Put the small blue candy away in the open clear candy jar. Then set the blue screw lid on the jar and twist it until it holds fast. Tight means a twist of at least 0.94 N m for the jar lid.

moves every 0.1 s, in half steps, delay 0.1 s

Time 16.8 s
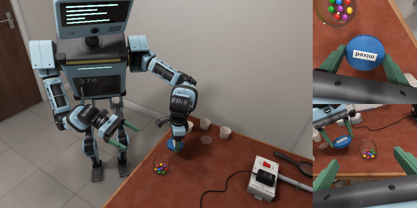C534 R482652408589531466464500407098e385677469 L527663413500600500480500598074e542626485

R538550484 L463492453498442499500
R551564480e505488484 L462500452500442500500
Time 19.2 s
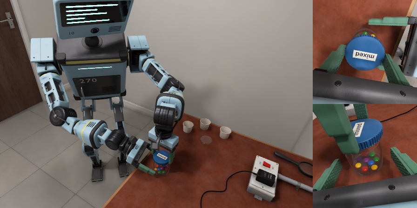C534 R513678396589531466465500406098e397653450 L513665396500600500418500557074e526625470

R521508492
R511504493
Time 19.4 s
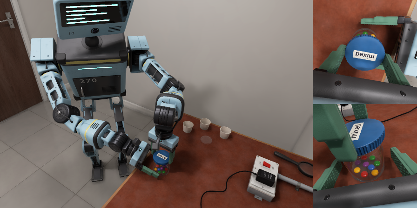C534 R516679395589530466465500407098e400650450 L513665396500600500418500557074e526625470

hold
hold
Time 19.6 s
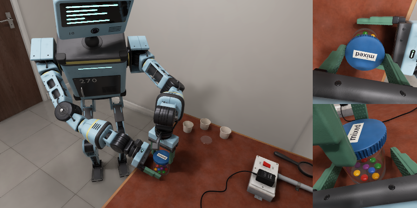C534 R517679394589531466464500407098e401649450 L513665396500600500418500557074e526625470

R501500503500500500460
R501500503500500500460
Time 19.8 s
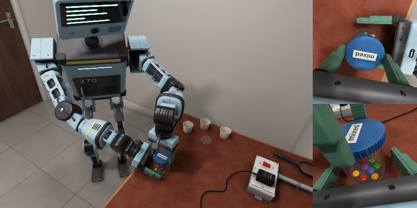C534 R517679394589531466464500407098e401649450 L513665396500600500418500557074e526625470

R500500500502500501460
R500500500500500500460
